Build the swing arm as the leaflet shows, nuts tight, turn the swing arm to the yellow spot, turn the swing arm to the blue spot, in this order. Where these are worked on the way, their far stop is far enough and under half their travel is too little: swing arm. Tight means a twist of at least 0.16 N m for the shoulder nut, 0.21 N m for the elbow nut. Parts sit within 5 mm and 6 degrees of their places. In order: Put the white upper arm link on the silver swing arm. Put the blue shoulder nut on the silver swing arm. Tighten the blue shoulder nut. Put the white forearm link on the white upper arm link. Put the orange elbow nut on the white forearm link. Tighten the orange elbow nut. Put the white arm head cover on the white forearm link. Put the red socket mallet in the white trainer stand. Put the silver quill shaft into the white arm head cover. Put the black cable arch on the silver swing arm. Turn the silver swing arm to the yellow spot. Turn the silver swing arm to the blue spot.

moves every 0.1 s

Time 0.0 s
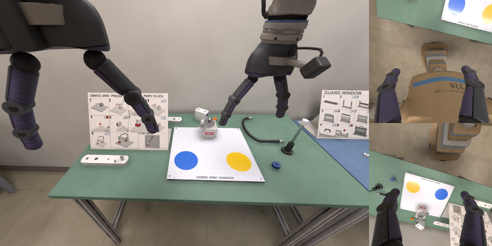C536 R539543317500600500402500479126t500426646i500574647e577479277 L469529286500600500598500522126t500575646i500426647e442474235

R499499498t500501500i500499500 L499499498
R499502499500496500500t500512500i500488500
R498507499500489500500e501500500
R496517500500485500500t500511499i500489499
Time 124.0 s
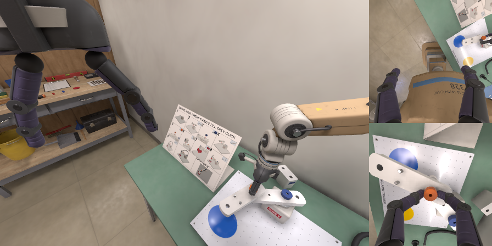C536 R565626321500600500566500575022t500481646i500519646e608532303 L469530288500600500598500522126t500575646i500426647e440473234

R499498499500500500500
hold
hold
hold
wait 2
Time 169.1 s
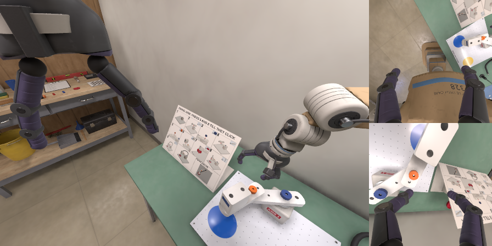C536 R560607328484596524422473556072t500455646i500544647e618527293 L469531288500600500598500522126t500575646i500426647e439473235

R540511533511488500500
R542512531510489500500
R544513531510490499500
R543514531510491499500
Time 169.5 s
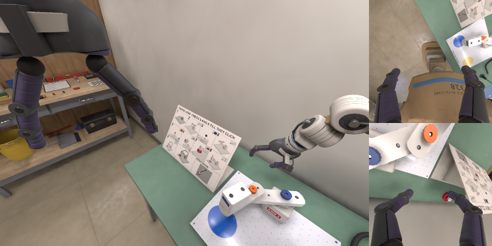C536 R579612342479592534414466537072t500455646i500544647e629536281 L469530288500600500598500522126t500575646i500426647e439473235

R543513529509492499500
R546513528509493499500
R547512525508494498500
R544509521508494498500
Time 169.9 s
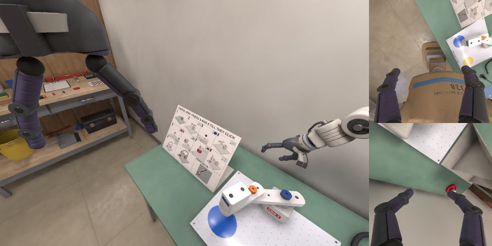C536 R600619356475587543409464521072t500455646i500544647e632541276 L469530288500600500598500522126t500575646i500426647e438473235

R538505517507495498500
R533502514506496498500
R526501511504497499500
R519502508503498499500
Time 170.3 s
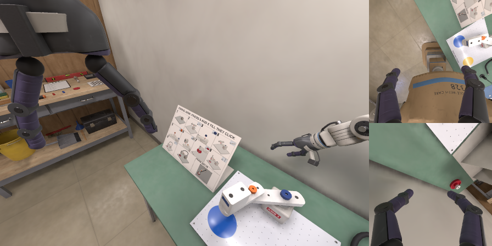C536 R614621362474584547408464513072t500455646i500544647e632542276 L468530288500600500598500522126t500575646i500426647e438473235

R510502504
R503499501
hold
R499498499501500500500
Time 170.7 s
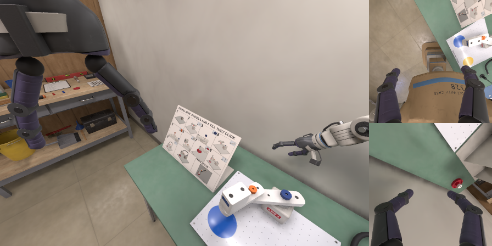C536 R616621363474584548407464512072t500455646i500544647e631543277 L468530288500600500598500522126t500575646i500426647e438473234

hold
hold
hold
B503501507
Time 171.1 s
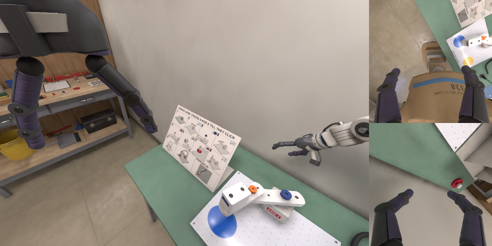C536 R616622363474583548407464512072t500455646i500544647e632543276 L468530288500600500598500522126t500575646i500426647e438473235

B510502521
B517504537
B523506551
B527507561
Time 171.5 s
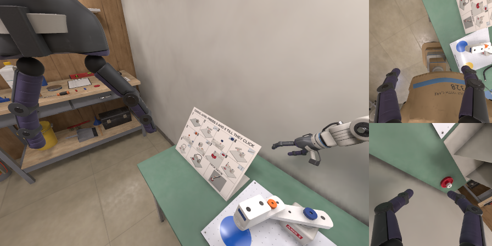C536 R615622364474583548407464512072t500455646i500544647e633543273 L468531288500600500598500522126t500575646i500426647e439473235

B530508566
B530508567
B527507561
B522506549
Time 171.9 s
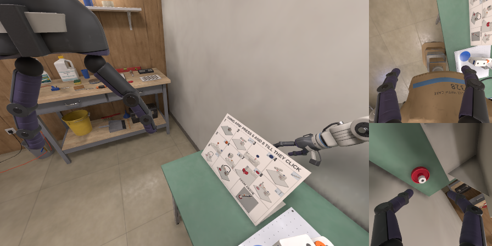C536 R616622363474584548407464512072t500455646i500544647e633543272 L468531287500600500598500522126t500575646i500426647e439473234

R500497496 B516504535
B508502518
hold
hold
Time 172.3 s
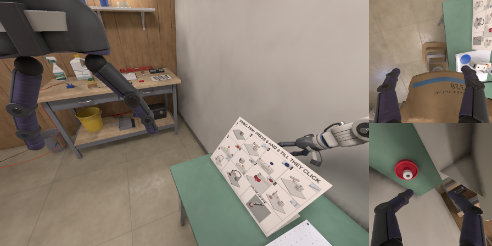C536 R616621363474583549407464512072t500455646i500544647e632543276 L469530287500600500598500521126t500575646i500426647e439473234

hold
hold
hold
hold
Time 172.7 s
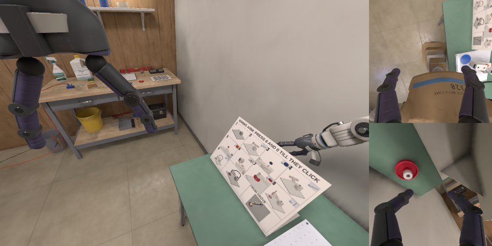C536 R616622363474584548407464512072t500455646i500544647e632543276 L468531288500600500598500522126t500575646i500426647e438473234

hold
hold
R499501499e499506502 L499503498e501503500
R499509499e499518501 L499510499e499509498
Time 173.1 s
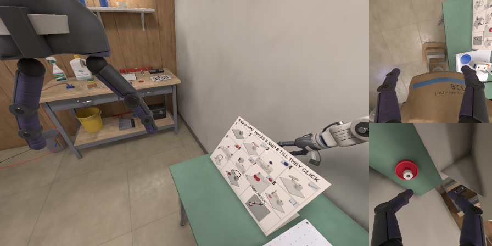C536 R615622363474583549407464512072t500455646i500544647e632543277 L469531288500600500598500521126t500575646i500426647e438473234

R499518498e500527501 L498518499e499517499
R499522498e499531501 L498523498e499522503
R500523499e499531501 L499525498e498523506
R500522498e499529501 L499523498e500522505
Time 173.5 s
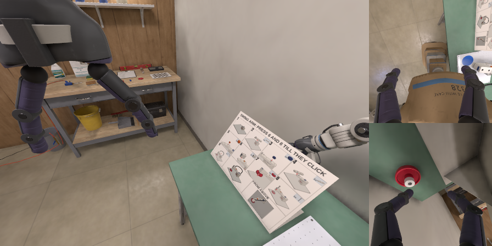C536 R616623363474584548407464512072t500455646i500544647e632547276 L469532288500600500598500521126t500575646i500426647e436473235

R499517499e499527501 L499518498e504521502
R499512498e500525500 L499513498e509521499
L499506498
R499499499
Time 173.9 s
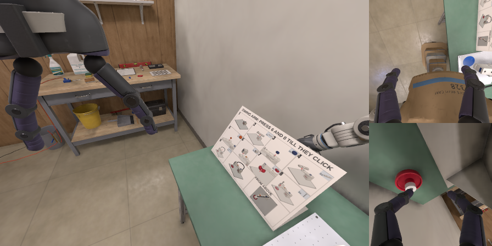C536 R616621362474583549407464512072t500455646i500544647e632549275 L469530287500600500598500521126t500575646i500426647e438473234

hold
hold
hold
R506500497503497496500t500505500i500495500
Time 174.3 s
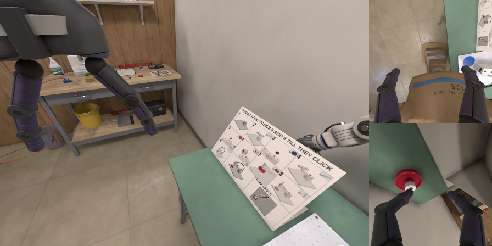C536 R616622363474583549407465511072t500455646i500544647e632549275 L469531287500600500598500522126t500575646i500426647e438473234

R512501497508494492500
R517502497512490488500t500505500i500495500
R518503498514488485500t500501500i500498500
R518503497515489485500t500507500i500490499
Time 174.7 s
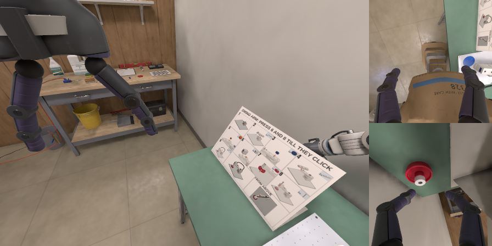C536 R624624362481578559402483492062t500460646i500539647e634547270 L469531287500600500598500522126t500575646i500426647e438473234

R517505496514489486500t500501500i500499500
R514506497511491489500t500508499i500488498
R509506499508494492500t500499500i500502500
R504503500505497496500
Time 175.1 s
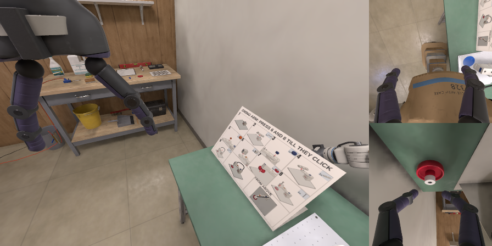C536 R629626362485572568402498480049t500466645i500531646e636547266 L469531287500600500598500522126t500575646i500426647e437473234

hold
hold
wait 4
R499498500
hold
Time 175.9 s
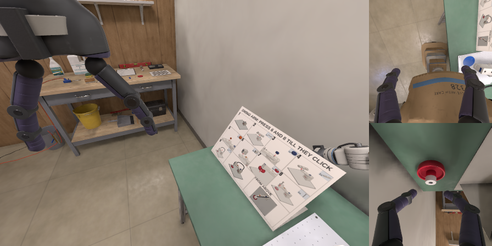C536 R630627363485571569402500479057t500463646i500536646e636547266 L469531287500600500598500522126t500575646i500426647e437473234

hold
hold
R497506504
R495514510
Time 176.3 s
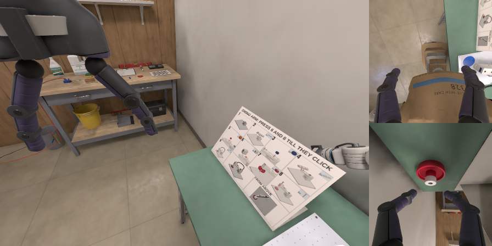C536 R629629364485571569402500479057t500463646i500536646e635548267 L469531287500600500598500522126t500575646i500426647e438473234

R495518513
R496518514
R497517512
R497514509
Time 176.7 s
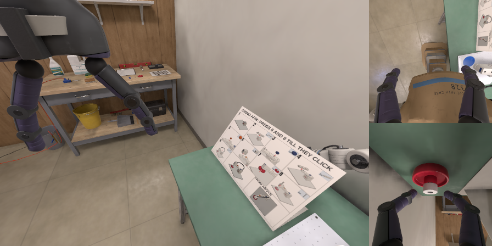C536 R628637370484571569402499478057t500463646i500536646e632555274 L469531287500600500598500522126t500575646i500426647e437473234

R498509506
R498506504
hold
hold
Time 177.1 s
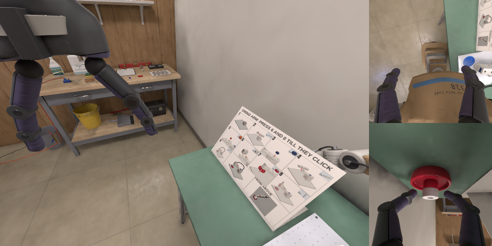C536 R627640372485571569402500479057t500463646i500536646e630559277 L469531287500600500598500522126t500575646i500426647e437473234

R499498499
hold
Rt500505500i500495500
R499499499
Rt500505500
R499499499t500505500i500495500
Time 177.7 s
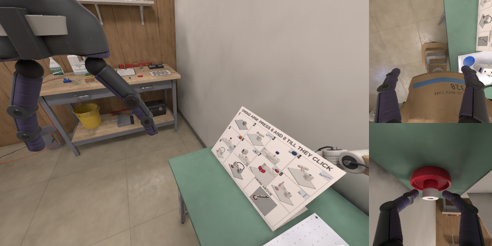C536 R627641372485571569402500479049t500467646i500533646e629559277 L469531287500600500598500522126t500575646i500426647e438473234

Rt500505500i500496500
Rt500505500i500496500
Rt500505500i500496500
Rt500505500i500496500
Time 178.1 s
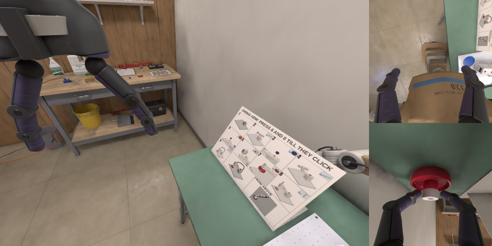C536 R627641372485571569402500479038t500473646i500528646e629559277 L469531287500600500598500522126t500575646i500426647e438473234

Rt500505500i500496500
Rt500505500i500496500
Rt500505500i500496500
Rt500501500i500499500
Rt500506498i500490498
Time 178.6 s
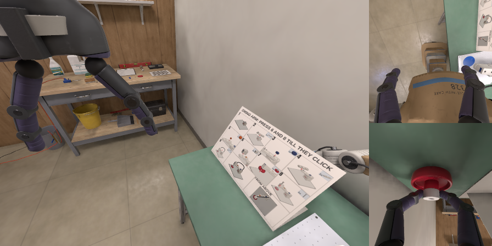C536 R627641372485571569402500479030t500478646i500525647e629559277 L469531287500600500598500522126t500575646i500426647e437473234

Rt500512495i500481494
Rt500516493i500475490
R500497499i500477491
R500491498t500516494i500476491
